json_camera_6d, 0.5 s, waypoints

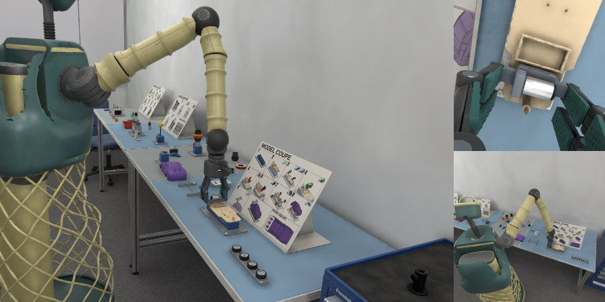R -50 179 1460, -6 96 27, -90 6 -43, 68. Base. Camera 1472, 6 -96 -26
{"arm": {"position": [-0.050, 0.179, 1.460], "rotation": [0.434, 0.269, -0.860, -0.899, 0.064, -0.434], "gripper": 0.068}, "base": [0.000, 0.000, 0.000]}

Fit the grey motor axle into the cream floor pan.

{"arm": {"position": [-0.050, 0.182, 1.461], "rotation": [0.434, 0.267, -0.860, -0.899, 0.063, -0.434], "gripper": 0.056}, "base": [0.000, 0.000, 0.000]}
